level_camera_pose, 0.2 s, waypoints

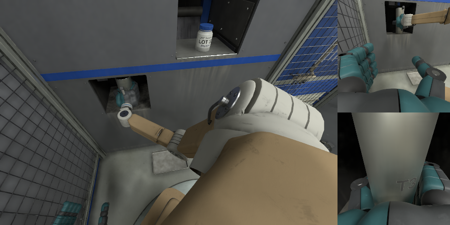R -268 518 683, -19 0 98, 98 -1 19, 37, tips 0 -37 181, 43 26 184, 14 26 184, -14 26 184, -43 26 184. L -327 651 53, 0 -2 100, 100 0 0, 108, tips 0 69 180, 43 -65 183, 14 -65 183, -14 -65 183, -43 -65 183. Camera 1154, 0 75 67, 100 0 0
R433630421481500598598499519037t500500500i500500500m500500500r500500500l500500500 L418663263500498600600500500108t500500500i500500500m500500500r500500500l500500500

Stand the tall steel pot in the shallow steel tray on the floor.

R433630421481500598598499519026t500509499i500501500l500497500 L418663263500498600600499500109
